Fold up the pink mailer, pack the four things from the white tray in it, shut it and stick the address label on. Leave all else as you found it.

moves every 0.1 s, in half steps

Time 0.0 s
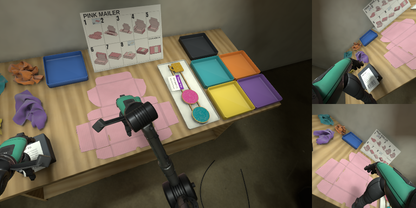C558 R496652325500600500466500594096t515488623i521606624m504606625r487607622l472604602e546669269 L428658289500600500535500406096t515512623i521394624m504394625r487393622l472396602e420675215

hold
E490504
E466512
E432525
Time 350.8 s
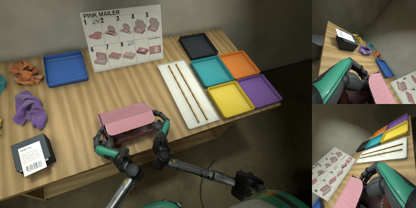C558 R523687349440527575579509560011t515534624i525559625m506560625r490542557l478541551e612678275 L474689327484525596597487520000t514459624i524448625m507446625r490457556l478458551e465684215

Ri500510500m500513499r500499505l501498505
Ri499505500m500506500r500499504
Rm500500501r500501505l500500502
R504498495m500498501l500500502
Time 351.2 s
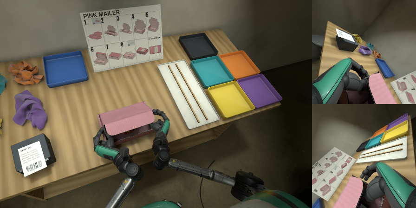C558 R523687349440527575579509560026t515526624i524567625m506569625r490541563l479539556e612678275 L474689327484525596597487519000t514459624i524448625m507446625r490457556l478458551e465684215

R519492477r500500503e516512468
R535488464499498497500r500500502l500500502e531516445
R542482462497490490500l500500502e547506449
R541478468495484485500r500499501
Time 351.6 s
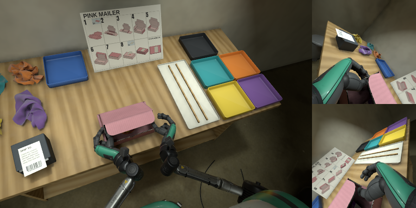C558 R530685342438531572577507564026t515526624i524567625m506568626r490541565l478539558e617680267 L475689327484525596597487519000t514459624i524448625m507446625r490457556l478458551e465684216

R539478474494482481500r500499501l501500502
R535478481494480481500
R528476489493478478500
R521470495493478478500
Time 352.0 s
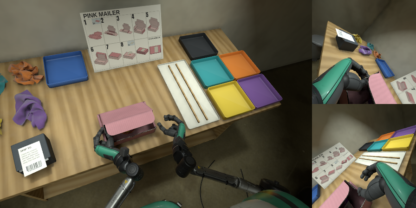C558 R536680338434544561567500574026t515526624i524567625m506568626r490540566l479539560e630673267 L475689327484525596597487519000t514459624i524448625m507446625r490457556l478458551e465684216

R518468498493480478500 Li496514494
R517470500493480478500
R519470501493478478500e541448528
R517474500494480481500
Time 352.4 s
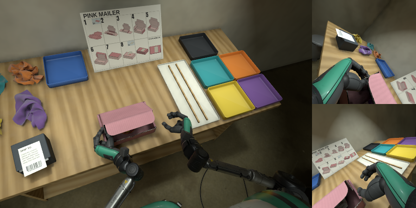C558 R540675337433556548555494583026t515526624i524567625m506568626r490540566l479539560e638664272 L474689327484525596597487519000t514459624i525448625m507446624r490457556l478458551e465684216

R510484502
R502494501497496497500
R500498500
R500500500500500500500 Lt496471485
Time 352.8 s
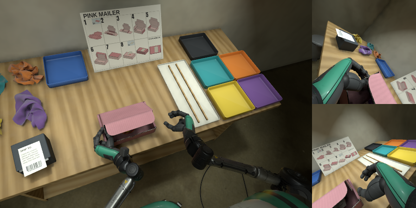C558 R540674337433559545552494585026t515526624i524567625m506568626r490540566l479539560e641660274 L474689327484525596597487519000t514460624i525448625m507446624r490457556l478458551e465684216

hold
hold
R497486501497490490500t500496500i500505501m500504500
R495472502495480479500t500491500i500509501m500509500
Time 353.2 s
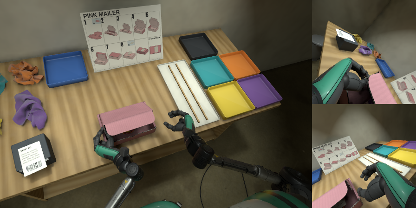C558 R540672337434562542548492587031t515524624i524570626m506570626r490540566l479539560e641660274 L475689327484525596597487519000t514460624i525448625m507446624r490457556l478458551e465684216

R493464502493476474500i500508500m500508500
R491468501491476473500t500495500
R487470501491474473500 Lt497471485i495515493m498512493
R480472501493474474500
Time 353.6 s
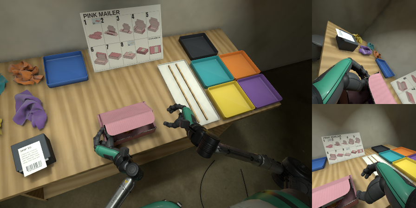C558 R538666337441576527530490595044t515517624i524576625m506576626r490540566l479539560e641654281 L474689327484525596597487520000t514460624i525449625m507446624r490457556l478458551e465684216

R474480501493474474500
R467486503493474474500e461494543
R463486503493474474500
R461486503493476474500
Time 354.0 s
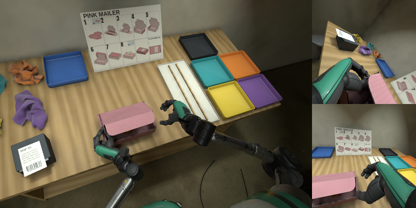C558 R532664336453587513511491599044t515517624i524576625m506576626r490540566l479539560e633653290 L474689328484525596597487520000t514460624i525449625m507446624r490457556l478458551e465684216

R461488501493476474500
R461488501493474474500
R463486501493474474500
R461488501493476474500
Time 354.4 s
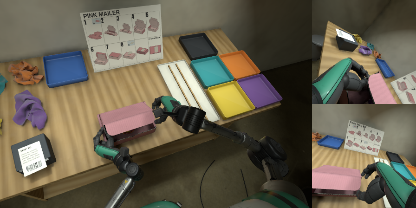C558 R525661336469595501492496600044t515517624i524576625m506576626r490540566l479539560e621652298 L474689328484525596597487520000t514460624i525449625m507446624r490457556l478458551e465684216

R452494502493476474500
R444502503493474474500
R437508504493474474500
R432512505492476476500
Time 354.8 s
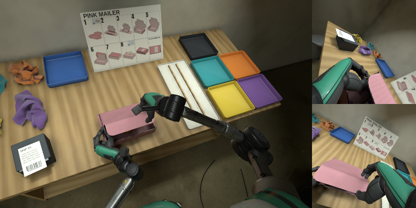C558 R514662336488599492474505596044t515517624i524576625m506576626r490540566l479539560e606648305 L474689328484525596597487520000t514460624i525449625m507446624r490457556l478458551e465684216

R430514504492476476500
R430516504494476476500
R432532498498482482500e430484506 Lt498471485i494516492m499512493
R436548494499490491500
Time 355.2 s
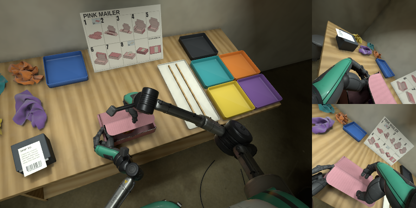C558 R500668336505599487462514591044t515517624i524576625m506576626r490540566l479539560e589644308 L474689328484525595597487520000t514460624i526450625m508447624r490457556l478458551e465684216

R460546494 Lm498511494
R486532497 Lt498469485m497508496
R502520501
R504512500 Li492516492m498509495
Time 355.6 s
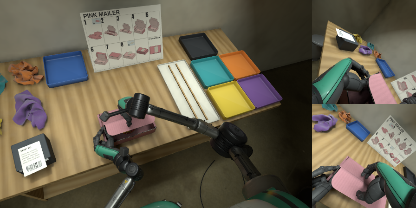C558 R497674336505599487461514591044t515517624i524576625m506576626r490540566l479539560e585646307 L474689328484525595597487520000t514460624i527450625m508447624r490457556l478458551e465684216

R501508498
hold
Lt500470486i497515493m498511495
hold
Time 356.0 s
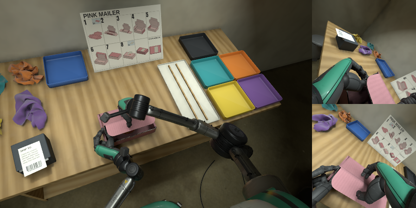C558 R497675335505599487461514591044t515517624i524576625m506576626r490540566l479539560e586647307 L475689328484525596597487519000t512460624i520449625m507447624r490457556l478458551e465684216

Lt501477490i499511495m498508496
Lt501492497i502505498m499503498
Lt501500500i501500500m500499500
Lt500501500i500499500m501499500
Lt500501500i500498500m501498500
Lt500502500i500498500m501498500
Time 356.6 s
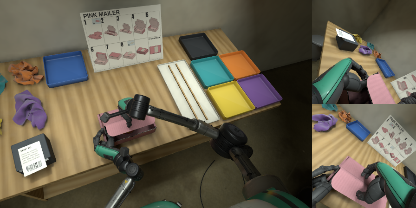C558 R497675335505599487461514591044t515517624i524576625m506576626r490540566l479539560e586647307 L475690328484525595597487519002t512463625i521447625m508445624r490457556l478458551e465684215

Lt500505499i500493500m500494500r500501501l500501501
Lt501510500i501487500m500488501r500501502l500501504
Lt502510500i502488500m499490501r500502506l500501503
Lr500501504l501501505
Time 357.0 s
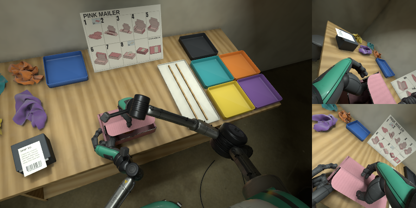C558 R497675335505599487461514591044t515517624i524576625m506576626r490540566l479539560e586647307 L475690328484526595597487519021t513471625i522435625m508434625r490458559l478460554e465684216

Lr500503504l501501504
Lr500502503l501501504
Rt499501500 Lt501500500m499500500r500501503l500500502
Ll500500502
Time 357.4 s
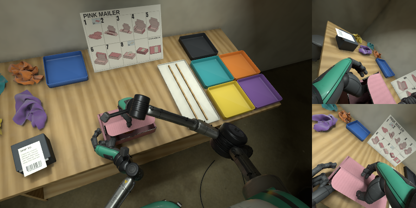C558 R497675335505599487461514591044t515517624i524576625m506576626r490540566l479539560e586647307 L475690328484526595597487519026t515474625i523433625m506433625r490461564l479461559e465684216

Lr500499502l500500501
hold
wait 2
L503492474
L503486450499502502500
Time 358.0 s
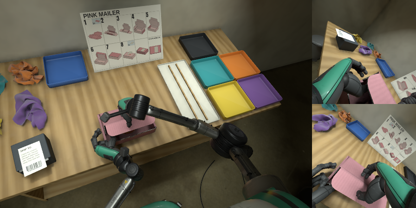C558 R497675335505599487461514591044t515517624i524576625m506576626r490540566l479539560e585647307 L475689326484526595597487519026t515474624i523433625m506433625r490460566l479461560e465684214

L500482442495508507500
L496482454495516513500e450484456
L492484463494522517500
L489484466493524519500
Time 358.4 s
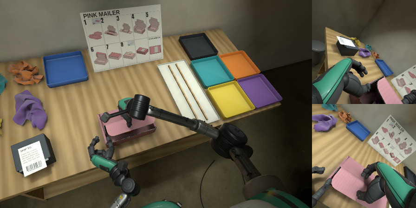C558 R497675335505599487461514591043t515518624i524576625m506576626r490540566l479539560e586647307 L475686316492528596599495510026t515474624i523433625m506433625r490460566l479461560e456681205

L487484472491526518500
L485486477491526518500
L481488487493524519500
Rt500500499 L479490494493524519500
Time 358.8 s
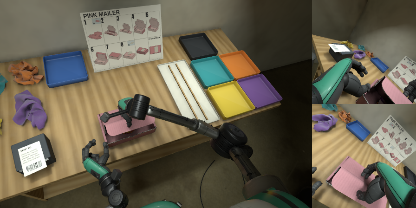C558 R497675335505599487461514591043t515518624i524576625m506576626r490540566l479539560e586647307 L472683311505534594599508492026t515474624i523433625m506433625r490460566l479461560e444674197

L478490496491524518500
L478490496491526518500
Rt501500500 L478488496493526519500
L478488496493524519500
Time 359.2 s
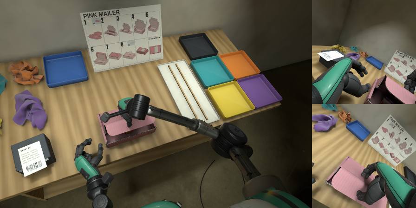C558 R497675335505599487461514591044t515517624i524576625m506576626r490540566l479539560e586647307 L468682310517540590594520474026t515474624i523433625m506433625r490460566l479461560e434663193

Rt501500501 L478488496491524518500e454436487
L478490496491524518500
Rt500500501 L486492497
L494496498499506504500
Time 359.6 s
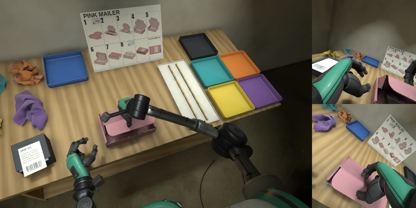C558 R497675335505599487461514591044t515517624i524576625m506576626r490540566l479539560e586647307 L464680309524547585587529459026t515474624i523433625m506433625r490460566l479461560e426652190

hold
L500500500
L499500504499502502500t500503500i500497500m500497500
L490498511491510507500t500508500i500492500m500491500
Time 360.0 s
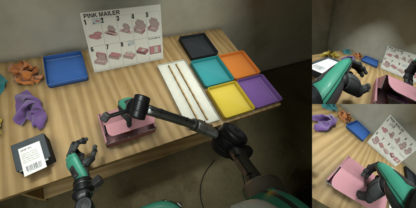C558 R497675335505599487461514591043t515518625i524576625m506576626r490540566l479539560e585647307 L464680309525548584586529458027t515474625i523432625m506432625r490460566l479461560e426652190

L480496518483518513500t500513500i500487500m500486500
L476494523478524513500t500516500i500484500m500484500
L476496523476526513500t500518500i500483500m500483500
L476494523475526514500t500518500i500483500m500483500
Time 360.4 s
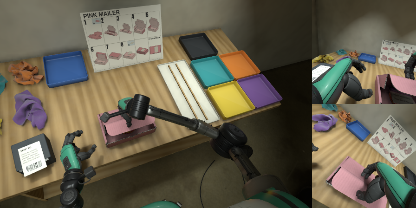C558 R497675335505599487461514591043t515518625i524576625m506576626r490540566l479539560e585647307 L460680313532561572576529442063t515492625i523414626m506414625r490460566l479461560e422644192

Rt500500499 L475494523477524515500t500516499m500485500
L476494523477524515500i500491500
L476494523477526515500t500504500
Rt500499500 L476494525477526515500
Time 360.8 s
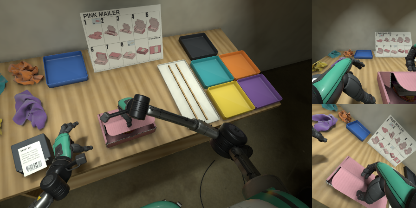C558 R497675335505599487461514591043t515518624i524576625m506576626r490540566l479539560e586647307 L456680318537575555561525425094t515508624i523399626m506399625r490460566l479461560e419637195

L476494525477524515500
L476496523475524514500
L478496524477526515500
L484498526480528514500
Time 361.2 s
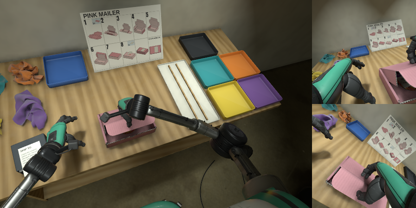C558 R497675335505599487461514591044t515517624i524576625m506576626r490540566l479539560e585647307 L451679322536586536544518412093t515507624i523399626m506399625r490460566l479461560e418634202

L492500527484528515500
Rt500500501 L502502529492530516500
L510504531496532516500
L514506533499534515500
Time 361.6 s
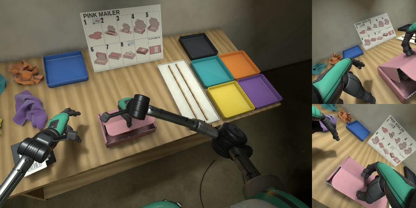C558 R497675335505599487461514591044t515517625i524576625m506576626r490540566l479539560e585647307 L450680328533592521523514404093t515507624i523399626m506399625r490460566l479461560e419634211

L514506533501534515500e509502546
L514506533500534517500
L514506533500534517500
R502500501 L514508531498534516500
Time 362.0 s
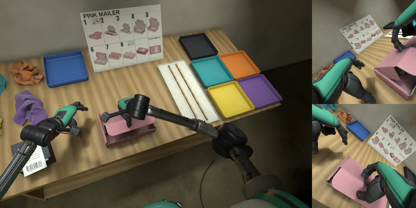C558 R497675335505599487461514591044t515517625i524576625m506576626r490540566l479539560e585647307 L453682334527595514497515401093t515507624i523399626m506399625r490460566l479461560e421635221

L512508532498532516500
Rt500500499 L514506533501532515500
L514506533501532515500
L514506531500534517500
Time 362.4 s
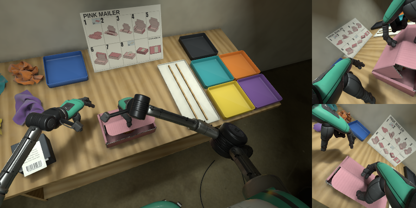C558 R497675336505599487461514591044t515517624i524576625m506576626r490540566l479539560e586647307 L455683340519598508473513405093t515507624i523399626m506399625r490460566l479461560e425637231

L514508531498534516500
L516508532498534516500
L520514533501532515500
L538536531505532515500
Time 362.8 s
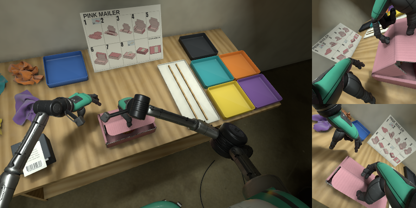C558 R497675336505599487461514591044t515517624i524576625m506576626r490540566l479539560e586647307 L458686347509600503450507414093t515507624i523399626m506399625r490460566l479461560e432637242

L552560528506530513500
L541562515504520508500
Rt499500501 L518550504e514514507
L500544496502500501500
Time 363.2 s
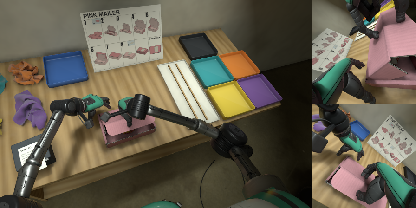C558 R497675336505599487461514591044t515517624i524576625m506576626r490540566l479539560e586647307 L465697351504600505437506422093t515507624i523399626m506399625r490460566l479461560e438642248

L500538496
L501524496
hold
hold
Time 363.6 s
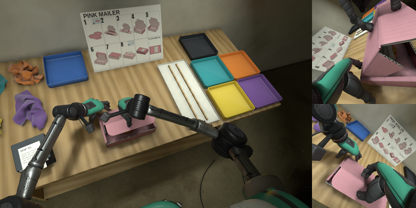C558 R497674336505599487461514591044t515518625i524576625m506576626r490540566l479539560e586647307 L465702350504600506438507422093t515507624i523399626m506399625r490460566l479461560e439644248

hold
Li501500500
Rt500500499
hold
L501500498i501501499
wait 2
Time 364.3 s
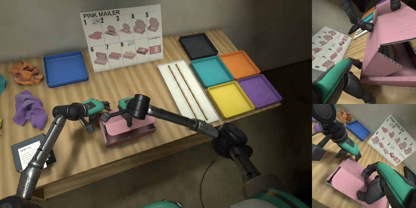C558 R497675336505599487461514591044t515517624i524576625m506576626r490540566l479539560e586647307 L465702350504600506438507422093t515507624i524400625m506399625r490460566l479461560e438644248

hold
R500502500506500502500 Li500499500
R501504498513500505500
R501506496515500506500t500500501
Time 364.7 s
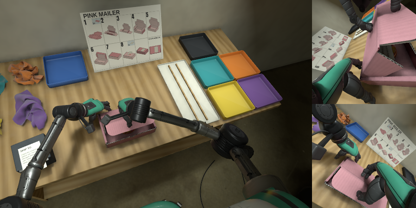C558 R497675336503600493461508592044t515517624i524576625m506576626r490540566l479539560e587648307 L465702350504600506438507422093t515507624i524399625m506399625r490460566l479461560e438644248

R502508494515500506500 Li500500501
R502510494514500507500
R502510494516500508500
R504512495517500506500
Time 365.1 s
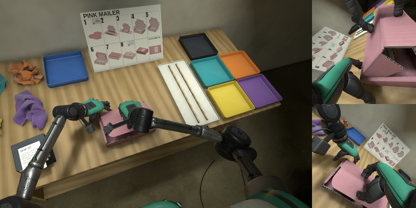C558 R497677335498600503461496592044t515517625i524576625m506576626r490540566l479539560e590650306 L466702350504600506438507422094t515507624i524398625m506399625r490460566l479461560e439644248

R501512496517500506500
R501514496515500506500
R503516497515500506500t501501500e518506496 Li500502500
R503516497516500508500
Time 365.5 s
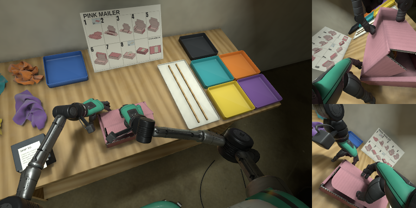C558 R497679335494599514461485591045t515516625i524576625m506576626r490540566l479539560e594652305 L465702350504600506438507422093t515507624i523399625m506399625r490460566l479461560e439644248

R501516498516500508500t501502499
R501518498515500506500
R501520498515500506500 Li501501501
R500520500515500506500t500503500
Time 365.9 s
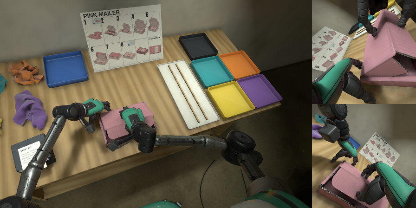C558 R497682334489596524462474589045t515516624i524576625m506576626r490540566l479539560e597654303 L466702350504600506438507422094t515507624i524398625m506399625r490460566l479461560e439644248

R500520500512500507500
R500512500509500503500
Rt501504500
Rt501505500 Li501503500
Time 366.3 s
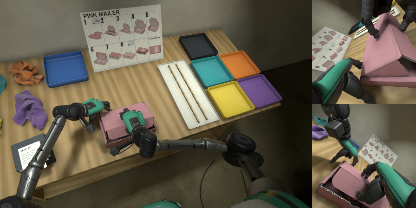C558 R497684334488595529463469587045t515516624i524576625m506576626r490540566l479539560e598656302 L466702350504600506438507422094t515507624i524398625m506399625r490460566l479461560e439644248

Li501504500
hold
hold
R499508504504500501500t501505500
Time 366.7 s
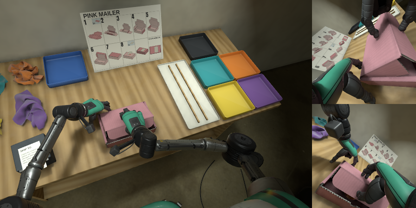C558 R497684334487595529463468587044t515517624i524576625m506576626r490540566l479539560e598656302 L465702350504600506438507422092t515507624i524401625m506399625r490460566l479461560e439644248

R499512504507500505500 Li501500501
R499516504509500505500
R499516504511500504500t502504500
R499516504511502504500 Li501501500
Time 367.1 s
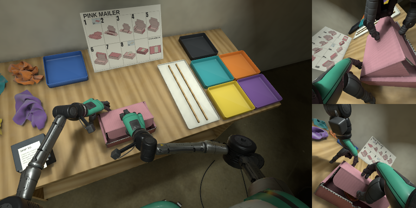C558 R497686334485592535463462585044t514517624i524576625m506576626r490540566l479539560e599657301 L465702350504600506438507422093t515507624i524399626m506399625r490460566l479461560e439644248

R500514504511502504500 Li501502500
R500510504t502505500
Li501501500
hold
Rt502505500
Li501500500
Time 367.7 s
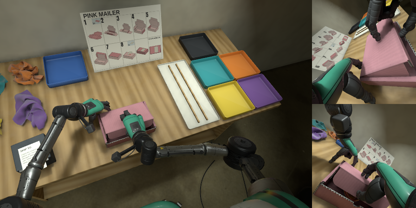C558 R497688334484591538464459584044t515517625i524576625m506576626r490540566l479539560e600658300 L465702350504600506438507422093t515507624i523400625m506399625r490460566l479461560e439644248

R499504504502500501500
R499510502508500503500
R503516499511500504500
R503516497511500504500 Li502500501
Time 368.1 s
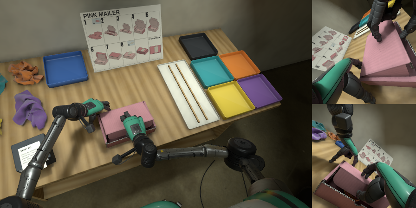C558 R497689334482589542465454582043t515518625i524576625m506576626r490540566l479539560e601659299 L465702350504600506438507422093t515507624i523399625m506399625r490460566l479461560e439644248

R503514497 L503500499
R501510498498500499500e499496502
R500504500489500496500
R502498501483502494500
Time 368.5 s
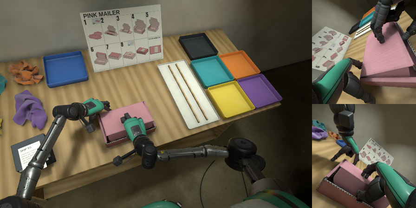C558 R498690333483590539464457583043t515518625i524576625m506577626r490540566l479539560e601659299 L465702350504600506438507422094t515507624i523397625m506399625r490460566l479461560e439643248

R500500500479502492500t501503499
R499500502480500491500 Li502503500
R501500503480500491500m500497499 Li502504500
R502502501478500490500
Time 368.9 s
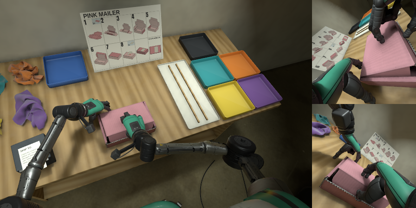C558 R498690333488596527463471588043t516519624i524577625m506578625r490540566l479539560e599658301 L465702350504600506438507422092t515507624i524400625m506399625r490460566l479461560e439643248

R500502500477500492500t500502500m500496500
R500504500477500492500
R501504498478500490500t499499500m500495500
R501504498478500490500t499498500 Li501499500
